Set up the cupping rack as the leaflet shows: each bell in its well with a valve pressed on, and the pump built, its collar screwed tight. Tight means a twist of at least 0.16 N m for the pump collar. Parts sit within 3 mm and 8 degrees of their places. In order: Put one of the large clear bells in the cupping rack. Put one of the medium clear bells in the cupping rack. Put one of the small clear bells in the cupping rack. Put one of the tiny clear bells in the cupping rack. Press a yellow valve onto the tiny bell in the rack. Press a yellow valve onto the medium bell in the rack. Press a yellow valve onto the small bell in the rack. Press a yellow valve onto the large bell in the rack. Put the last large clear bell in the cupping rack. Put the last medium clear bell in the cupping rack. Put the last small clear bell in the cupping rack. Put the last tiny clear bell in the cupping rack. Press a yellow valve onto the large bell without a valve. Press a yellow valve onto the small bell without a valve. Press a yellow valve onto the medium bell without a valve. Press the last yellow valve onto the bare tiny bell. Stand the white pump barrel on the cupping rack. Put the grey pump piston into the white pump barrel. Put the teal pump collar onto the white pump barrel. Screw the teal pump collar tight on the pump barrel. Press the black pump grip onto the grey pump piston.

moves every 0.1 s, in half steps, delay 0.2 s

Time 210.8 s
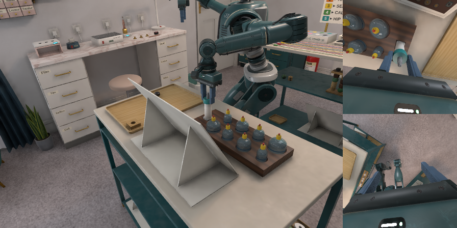C530 R519559661500600499517501599110e564536712 L533610464500600502461498592038e605545461

L500502500500524500500
hold
hold
L500502500500500500515
L500502500500500500512
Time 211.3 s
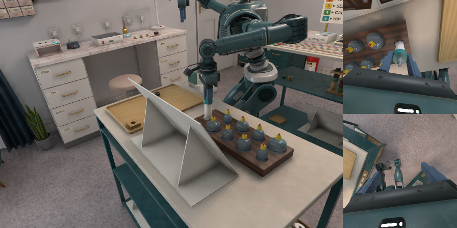C530 R519559661500600499517501599110e564536712 L533610464501600502488498599038e605546461

hold
hold
L501500501500494500500
L501500501500456500500
L500500500500418500500
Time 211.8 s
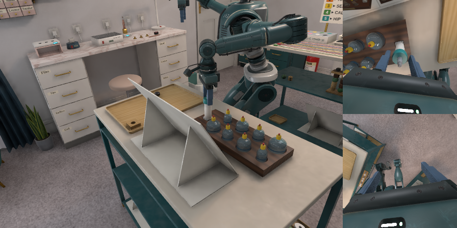C530 R519559661500600499517501599110e564536712 L533610464501600502487498599050e605546461

L500500500500400500500e500498500
L500500500500396500500
L500500500500396500500
L500500500500398500500e500498500
L500500500500396500500
